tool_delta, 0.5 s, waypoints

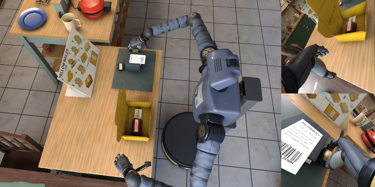R -76 1404 1031, 0 100 0, -100 0 5, 44, tips 15 17 124, 24 76 126, 6 76 125, -10 41 57, -21 41 52. L -111 1302 171, 0 100 0, 58 0 -82, 80, tips 15 1 125, 21 -94 125, 4 -94 126, -13 -95 122, -27 -96 107. Base. Camera 2304, -2 90 43, 100 3 0

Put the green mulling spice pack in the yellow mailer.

R494495473500500500486t501523495i499487498m499488497r499503498l500500500 L500500500t500500500i500500500m500500500r500500500l500500500 B500500500
